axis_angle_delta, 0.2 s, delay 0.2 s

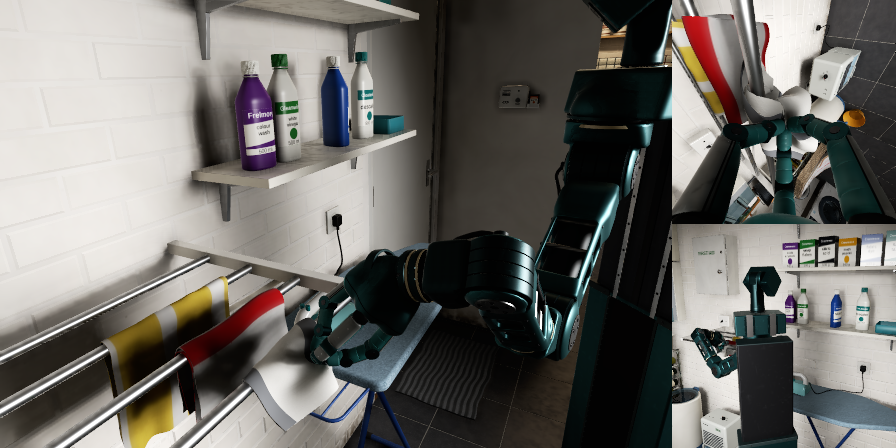R 649 173 1204, 62 -25 -74, -19 87 -46, 2, tips 0 -8 150, 11 6 150, -6 3 150. Camera 736 624 1533, -23 -92 -33, -97 25 -4

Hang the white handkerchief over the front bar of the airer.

position: 0.0 0.0 0.0; gripper: 2.2; thumb: 0.0 -1.4 0.2; index: 0.8 0.5 0.2; middle: -1.3 0.7 0.3
